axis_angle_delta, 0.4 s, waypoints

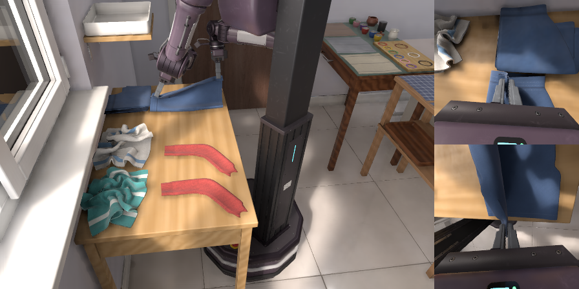R 350 -71 871, -28 16 -95, 79 -53 -32, 4. L 461 195 828, 13 48 -87, 82 -54 -18, 8. Base. Camera -679 817 1577, 59 -50 -64, -65 -76 0

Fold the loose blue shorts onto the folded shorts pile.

right position: 1.5 -1.3 -2.5; rotation: -0.90 -0.40 0.18 5.7; gripper: 0.3
left position: 0.9 -0.5 -0.8; rotation: 0.60 0.79 -0.10 3.0; gripper: 0.5
base: 0.0 0.0 0.0
